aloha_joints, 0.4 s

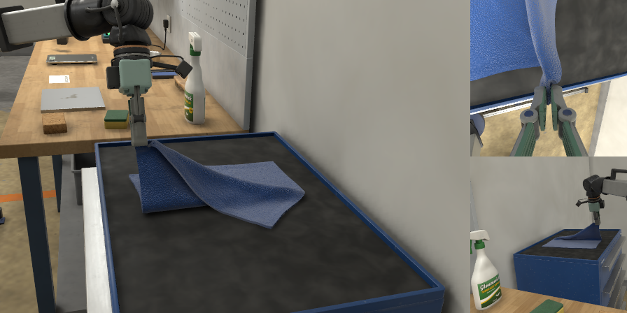R joints 32 102 197 124 -18 -89 -35, 698 -496 1087, 1 -38 -93, 2 -93 38, 5. Torso joints 652. Camera 610 -1343 1403, 28 88 -38, 96 -29 4
[0.566, 1.772, 0.197, 0.124, -0.318, -1.551, -0.616, 0.05, 0.652]

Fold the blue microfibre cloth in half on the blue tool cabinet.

[0.457, 1.702, 0.167, 0.095, -0.476, -1.448, -0.478, 0.00, 0.652]
